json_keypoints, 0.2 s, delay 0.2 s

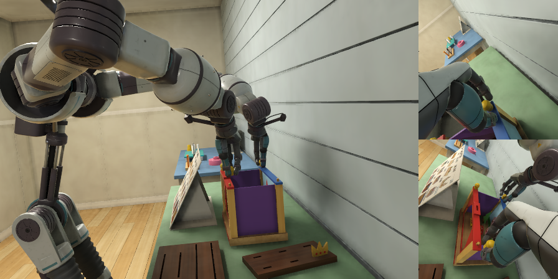R 574 -152 1026, 0 1 -100, 42 91 1, 9, tips 22 42 153, 30 73 154, 6 70 154. L 739 132 989, 0 0 -100, -9 -100 0, 28, tips 22 -34 153, 30 -82 154, 6 -82 154. Base. Camera 473 -1225 1252, 4 99 -11, 100 -5 -9
{"right": {"points": [574.1, -152.6, 1146.3, 568.1, -164.9, 1026.2, 580.3, -138.7, 1026.4], "thumb": [21.9, 42.5, 152.9], "index": [29.8, 73.4, 154.0], "middle": [5.6, 70.2, 154.4]}, "left": {"points": [738.9, 131.5, 1108.7, 736.8, 108.3, 988.6, 741.0, 156.0, 988.8], "thumb": [21.5, -33.7, 153.1], "index": [29.7, -82.3, 154.5], "middle": [5.7, -81.7, 154.2]}, "base": [0.0, 0.0, 0.000]}

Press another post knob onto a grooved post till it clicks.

{"right": {"points": [574.1, -152.6, 1146.3, 569.9, -160.9, 1026.3, 578.4, -142.8, 1026.4], "thumb": [22.6, 47.4, 151.8], "index": [29.5, 70.8, 153.4], "middle": [6.0, 68.0, 153.7]}, "left": {"points": [739.1, 134.8, 1112.9, 736.9, 111.7, 992.8, 741.1, 159.1, 993.0], "thumb": [21.6, -34.2, 153.1], "index": [29.8, -82.2, 154.5], "middle": [5.8, -81.8, 154.1]}, "base": [0.1, 0.0, 0.000]}
